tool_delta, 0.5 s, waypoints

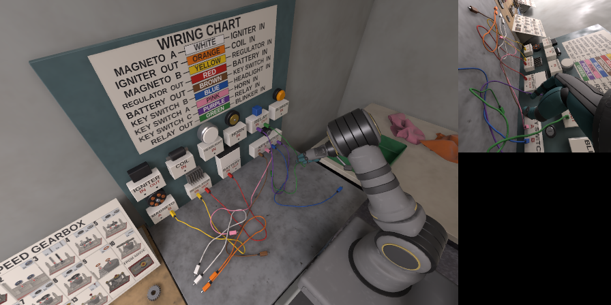R 243 635 586, -36 85 39, -93 -31 -19, 12, tips 13 22 104, 13 57 105, 6 37 61. Base. Camera 800, -6 69 72, 100 8 0

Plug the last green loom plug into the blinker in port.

R528482535500501509500t500500501i500499500m499500501 B500500500
